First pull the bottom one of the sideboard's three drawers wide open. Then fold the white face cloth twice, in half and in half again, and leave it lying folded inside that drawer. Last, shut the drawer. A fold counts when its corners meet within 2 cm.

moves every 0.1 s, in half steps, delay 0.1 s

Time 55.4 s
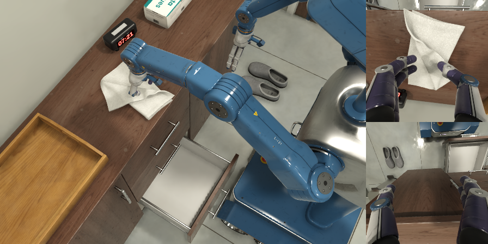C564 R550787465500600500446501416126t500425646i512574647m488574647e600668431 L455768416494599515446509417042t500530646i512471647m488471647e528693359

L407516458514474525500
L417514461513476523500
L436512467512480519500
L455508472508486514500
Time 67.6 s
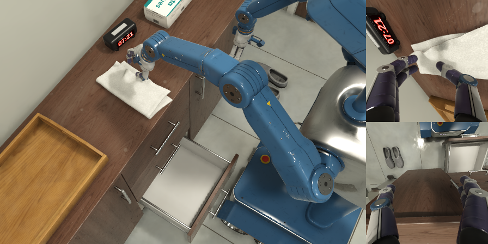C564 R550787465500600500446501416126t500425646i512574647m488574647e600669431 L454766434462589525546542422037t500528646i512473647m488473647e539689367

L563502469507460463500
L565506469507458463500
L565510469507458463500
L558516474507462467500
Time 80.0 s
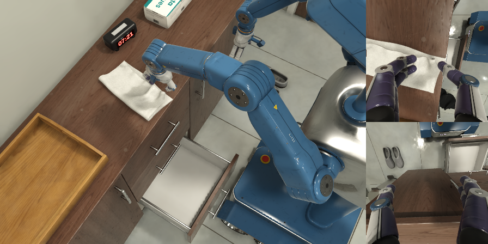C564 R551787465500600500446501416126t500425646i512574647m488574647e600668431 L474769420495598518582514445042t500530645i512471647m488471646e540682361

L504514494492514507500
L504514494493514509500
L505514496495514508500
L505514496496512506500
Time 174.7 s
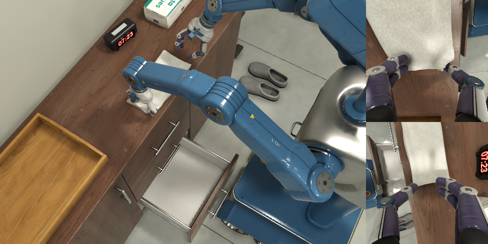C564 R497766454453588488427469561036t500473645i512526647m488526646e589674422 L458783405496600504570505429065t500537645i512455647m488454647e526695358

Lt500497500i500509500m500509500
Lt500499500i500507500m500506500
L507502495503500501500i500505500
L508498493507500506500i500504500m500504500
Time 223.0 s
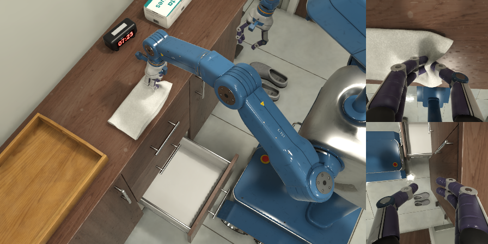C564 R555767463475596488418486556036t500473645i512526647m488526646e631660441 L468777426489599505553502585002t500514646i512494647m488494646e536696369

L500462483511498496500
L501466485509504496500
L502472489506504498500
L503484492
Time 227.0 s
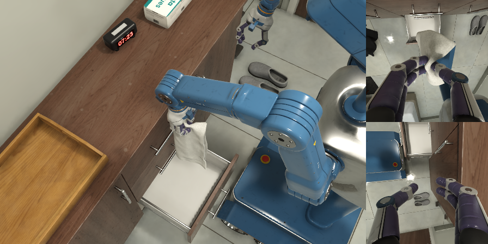C564 R555767463475596488418486556036t500473645i512526647m488526646e631660441 L497751368513599502562490578002t500514646i512495647m488494647e555658324

L512592491508500503500
L511592494511500502500
L507590497515500501500
L506592500518500497500
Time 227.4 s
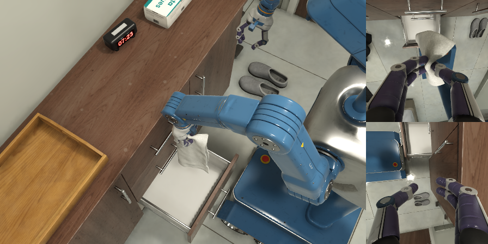C564 R555767463475596487418486556036t500473645i512526647m488526646e631660441 L499772368512599508561486578002t500514646i512495646m488494646e547661324

L505590502519500493500
L503594501522498490500
L500592500524498484500
L498590494523498483500
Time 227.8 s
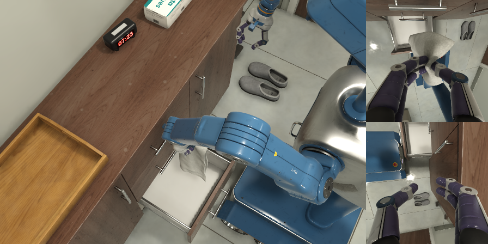C564 R555767463475596487418486556036t500473645i512526647m488526646e631660441 L499793369519595523560470575002t500514646i512495646m488494646e532671320

L496588491523496481500
L497582486522494479500
L497574486523494481500
L497564486523492483500
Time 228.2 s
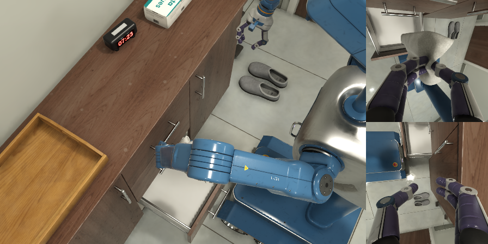C564 R555767463475596487418486556036t500473645i512526647m488526646e631660441 L498812368532586540551449569002t500514647i512495646m488495646e515689315

L497554486521492488500
L497544486520492490500
L498538488518494491500i500512495
L498532490514494492500
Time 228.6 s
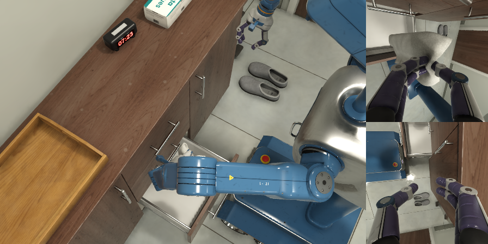C564 R555767463475596488418486556036t500473645i512526647m488526646e631660441 L498823367538575554541434562002t500514647i512496646m488495646e508704311

L501526491512494493500
L502520493509496496500
L500512494507498497500
L500504496504498499500
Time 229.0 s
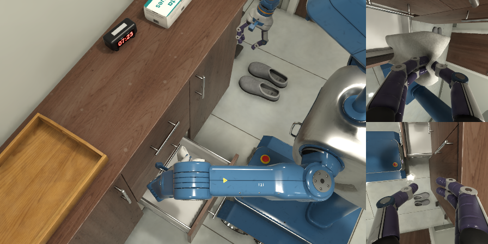C564 R555767463475596488418486556036t500473645i512526647m488526646e631660441 L497829366539568562537427558002t500515647i512496646m488495646e505713311

hold
hold
hold
hold
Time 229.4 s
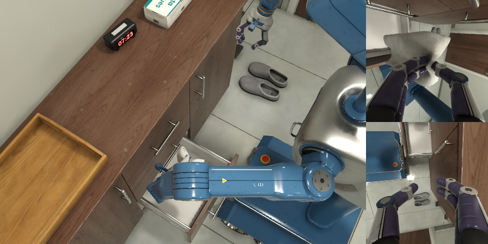C564 R555767463475596488418486556036t500473645i512526647m488526646e631660441 L497830366539568562536426557002t500515647i512496646m488495646e504715311

hold
hold
hold
hold
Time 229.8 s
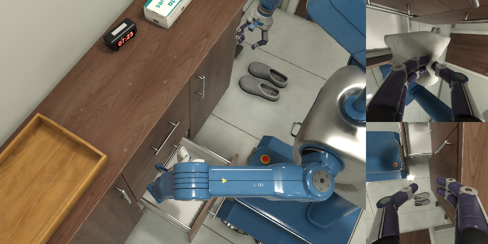C564 R555767463475596488418486556036t500473645i512526647m488526646e631660441 L497830366539568562536426557002t500515647i512496646m488495646e504715311

hold
R504498500 L503500497
R504504500e464520512 L503506497e496526529
R504514500e464530512 L503514497e495536527
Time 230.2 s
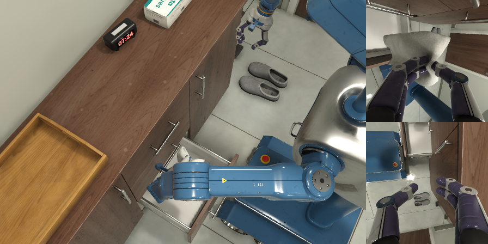C564 R555768463475596488418486556036t500473645i512526647m488526646e631660441 L497830366539568562536426557002t500515647i512496646m488495646e504715311

R504524500e464540512 L501522497e495544527
R504530500e464546512 L500530496e495552527
R504538499e462552512 L500538496e494560528
R504546499e458556514 L503546497e495566532
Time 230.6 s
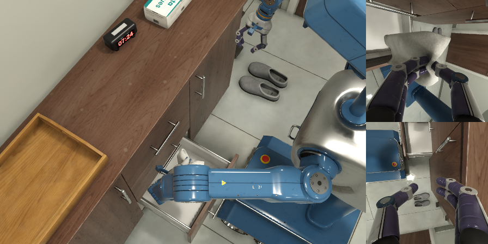C564 R555775463475596487418486556036t500473645i512526647m488526646e631667441 L497837366539568562536426557002t500515647i512496646m488495646e504722311

R504552500e457558516 L503550497e494570534
R504546500e461556515 L501544497e494564530
R504538500e464554512 L501538497e497560525
R504536499e465554509 L503538497e497560525
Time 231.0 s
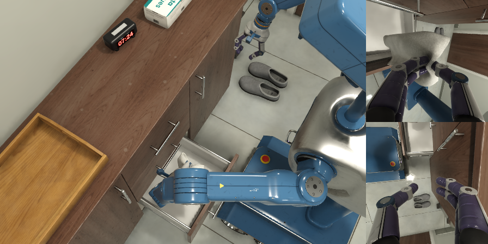C564 R555786463475596487418486556036t500473645i512526647m488526646e630677442 L497848366539568562536426557002t500515647i512496646m488495646e504733312

R504538499e465554509 L503538497e497560525
R504540500e466554511 L501538497e497560525
R504538500e466554511 L501538497e497560525
R504540500e466554511 L501538497e497560525
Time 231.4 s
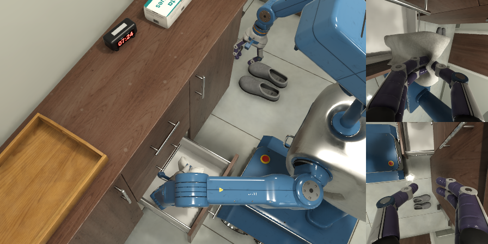C564 R555794463475596488418486556036t500473645i512526647m488526646e630683442 L497856366539568562536426557002t500515647i512496646m488495646e504739312

R504538500e466554511 L501538497e496560523
R504540499e466554511 L501540497e497560525
R504542499e466554511 L501542497e497562525
R504540500e466554511 L501538497e496560523
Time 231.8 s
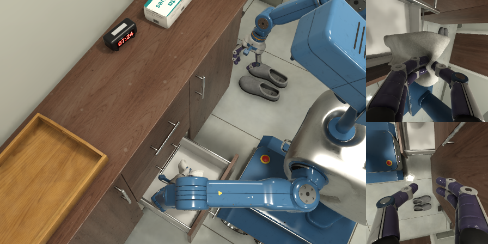C564 R555803463475596487418486556036t500473645i512526647m488526646e630693442 L497865366539568562536426557002t500515647i512496646m488495646e504749313

R504540500e466554513 L503538497e496560523
R504538500e468552510 L503538497e496558523
R504538499e468552510 L501538497e496560523
R502538499e468552510 L501538497e496558523
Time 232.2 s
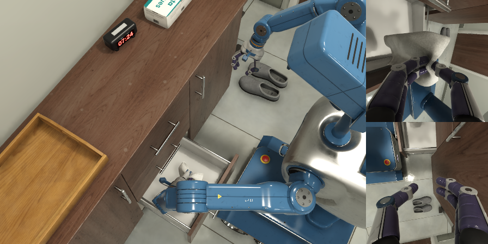C564 R555812463475596488418486556036t500473645i512526647m488526646e629702442 L497874366539568562536426557002t500515647i512496646m488495646e504758313

R504538500e468552510 L501538497e496560523
R504538500e469552510 L501538497e495558521
R504538499e469552510 L501538497e497558520
R504538499e469552510 L503538497e497558520
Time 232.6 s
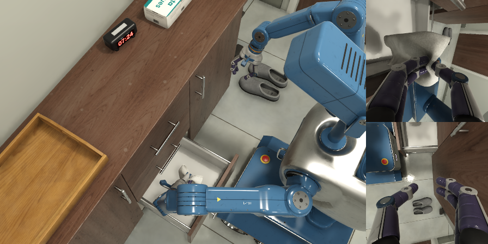C564 R555821463475596488418486556036t500473645i512526647m488526646e629711442 L497883366539568562536426557002t500515647i512496646m488495646e504767313

R503538501e469552510 L501538497e497558520
R503538501e469554510 L501538497e497558520
R504538500e471554509 L501536497e497558520
R504532499e473550508 L501530497e498552516
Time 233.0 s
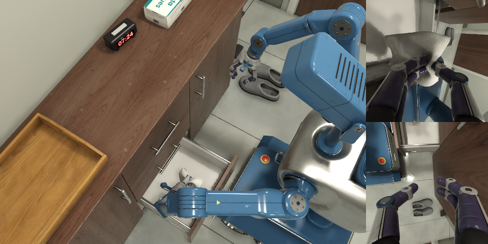C564 R555831463475596488418486556036t500473645i512526647m488526646e629722442 L497893366539568562536426557002t500515647i512496646m488495646e504778313

R504524499e472546506 L501524497e498546516
R502514499e471534507 L501516497e496536519
R503506501
hold
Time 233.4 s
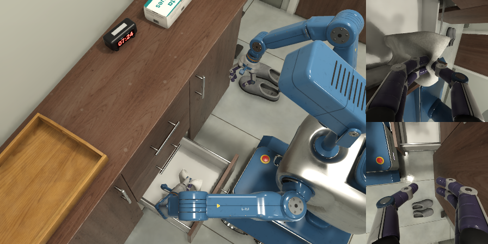C564 R555834463475596488418486556036t500473645i512526647m488526646e630727441 L497897366539568562536426557002t500515647i512496646m488495646e504782312

hold
hold
hold
hold
L495502504
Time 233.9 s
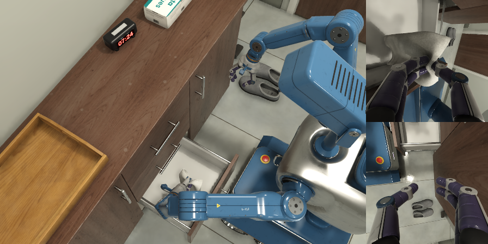C564 R555835463475596488418486556036t500473645i512526647m488526646e630727441 L497897366539568562536426557002t500515647i512496646m488495646e504782312

L489508511
L494520513498500501500
L502530516
L513538517
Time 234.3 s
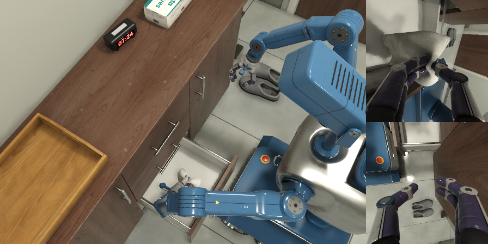C564 R555835463475596488418486556036t500473645i512526647m488526646e630727441 L495899368539568562536427558002t500515647i512496646m488495646e504784316

L518540519
L524540523
L528540530
L530538534
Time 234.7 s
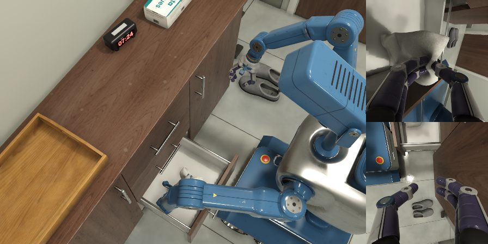C564 R555835463475596488418486556036t500473645i512526647m488526646e630727441 L498908373539568562537427558002t500515647i512496646m488495646e503791325

L532538535
L532536533
L532538535
L532538535
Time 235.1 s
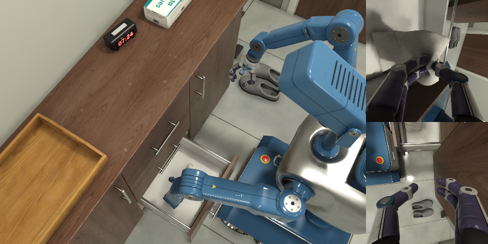C564 R555835463475596488418486556036t500473645i512526647m488526646e630727441 L505917380539568562536427558002t500515647i512496646m488495646e505798335

L532538535
L532534533
L529532532
L529530532
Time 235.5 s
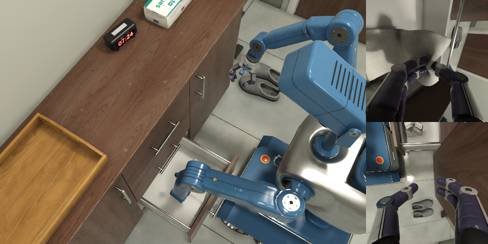C564 R555835463475596488418486556036t500473645i512526647m488526646e630727441 L511926388539568562537427558002t500515647i512496646m488495646e508806344

L530530534
L527526532
L525524531
L523524528
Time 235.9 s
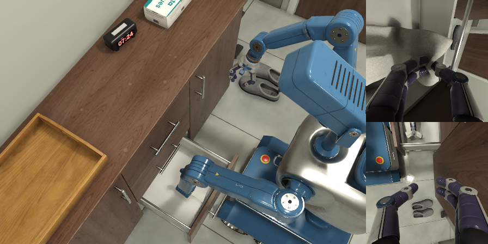C564 R555835463475596488418486556036t500473645i512526647m488526646e630727441 L517933396539568562537427558002t500515647i512496646m488495646e512812351

L522520524
L516510515
hold
hold
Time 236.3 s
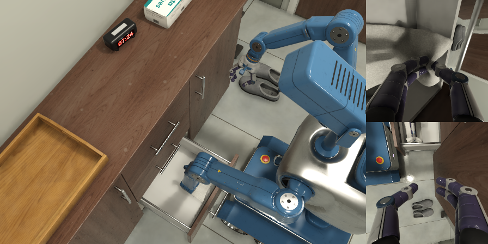C564 R555835463475596488418486556036t500473645i512526647m488526646e630727441 L521937401539568562537427558002t500515647i512496646m488495646e515817356

hold
hold
L492494484
L484492470
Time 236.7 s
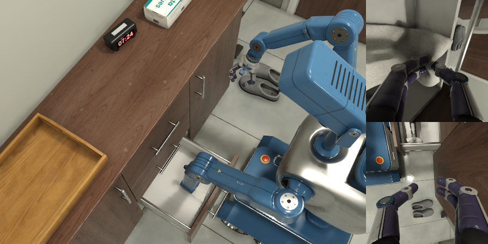C564 R555835463475596488418486556036t500473645i512526647m488526646e630727441 L521937401539568562537427558002t500515647i512496646m488495646e515817356

L481490462
L479492461
L478498459
L479506461
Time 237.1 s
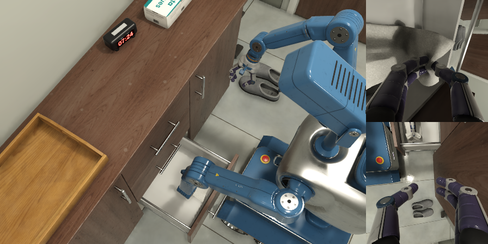C564 R555835463475596488418486556036t500473645i512526647m488526646e630727441 L517936394539568562536427558002t500515647i512496646m488495646e512816350

L481512462
L485514465
L486516469
L487518473
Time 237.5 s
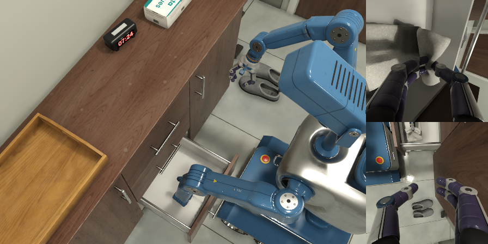C564 R555835463475596488418486556036t500473645i512526647m488526646e630727441 L512938386539568562536427558002t500515647i512496646m488495646e510819344

L489522476
L490522480
L494522485
L495522487
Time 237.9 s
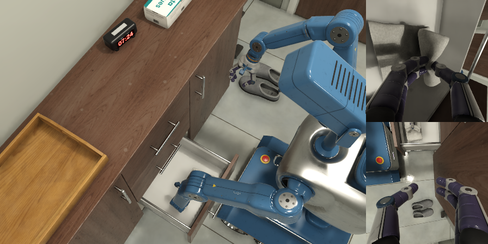C564 R555835463475596488418486556036t500473645i512526647m488526646e630727441 L509944380539568562536427558002t500515647i512496646m488495646e510826339

L495522487
L496522489
L499512492
hold
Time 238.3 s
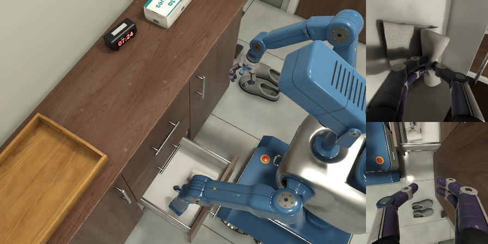C564 R555835463475596488418486556036t500473645i512526647m488526646e630727441 L508950378539568562536427558002t500515647i512496646m488495646e512832338

hold
hold
hold
hold
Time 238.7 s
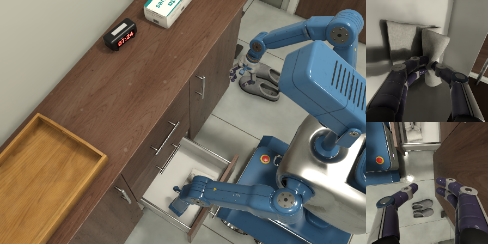C564 R555835463475596488418486556036t500473645i512526647m488526646e630727441 L508950378539568562536427558002t500515647i512496646m488495646e512832338

L500496500
hold
hold
hold
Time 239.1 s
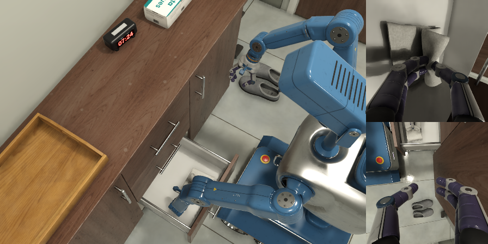C564 R555835463475596488418486556036t500473645i512526647m488526646e630727441 L507950378539568562537427558002t500515647i512496646m488495646e512832338

L501482497
L499468496
L495454493
L495446491
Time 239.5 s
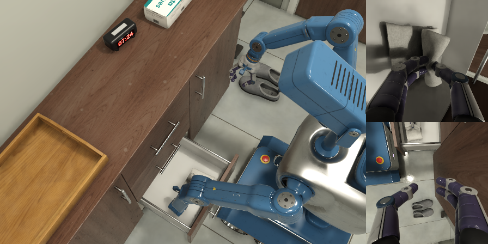C564 R555835463475596488418486556036t500473645i512526647m488526646e630727441 L507947378539568562537427558002t500515647i512496646m488495646e511829338

L492438490
L491432486
L488430481
L486428475
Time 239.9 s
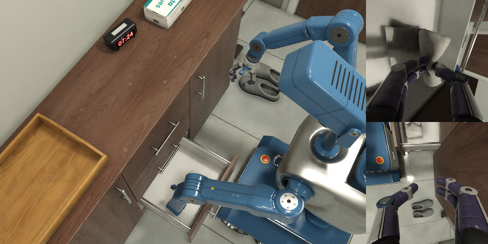C564 R555835463475596488418486556036t500473645i512526647m488526646e630727441 L505934376538569562537427558002t500515647i512496646m488495646e506815335

L486426473
L482426470
L478432465
L477440462
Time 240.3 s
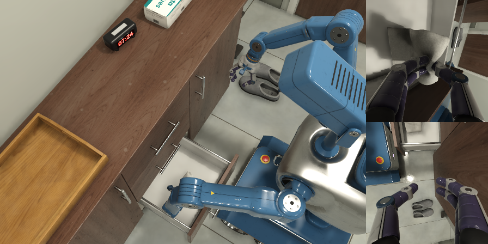C564 R555835463475596488418486556036t500473645i512526647m488526646e630727441 L502918370538569562537427558002t500515647i512496646m488495646e503800326

L476444460
L475450458
L476460460
L479466463
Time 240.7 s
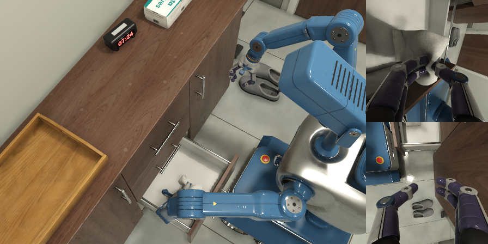C564 R555835463475596488418486556036t500473645i512526647m488526646e630727441 L496907362538568562537427558002t500515647i512496646m488495646e503790313

L482474470
L487478477
L495488487
hold
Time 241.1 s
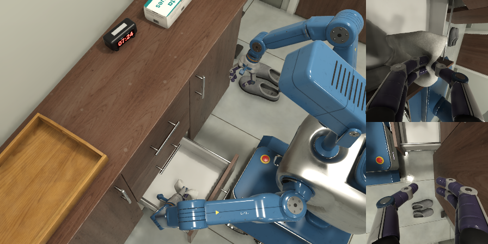C564 R555835463475596488418486556036t500473645i512526647m488526646e630727442 L492901355539568562537427558002t500515647i512496646m488495646e504787305

hold
hold
hold
hold
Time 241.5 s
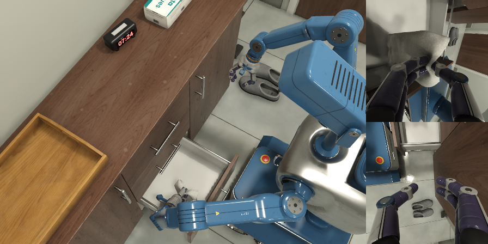C564 R555835463475596488418486556036t500473645i512526647m488526646e630727441 L492901355539568562537427558002t500514647i512496646m488495646e504787305

hold
hold
hold
hold
